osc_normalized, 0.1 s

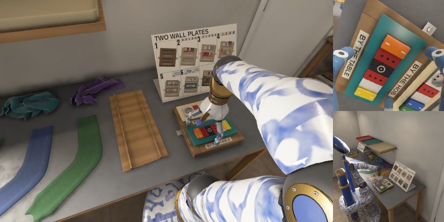R 278 -111 63, 0 0 -100, 100 3 0, 127, tips 0 -71 147, 62 37 146, -63 37 146. Base. Head -16 50. Camera 14 130 535, 62 -18 -77, -28 -96 0

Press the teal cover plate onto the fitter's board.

[0.007, -0.058, 0.002, 0.000, 0.000, 0.000, -0.79, 0.000, -0.010, -0.006, 0.000, 0.000, 0.000, 0.000, 0.000, 0.000, 0.000, 0.000, 0.000, 0.000, 0.000]
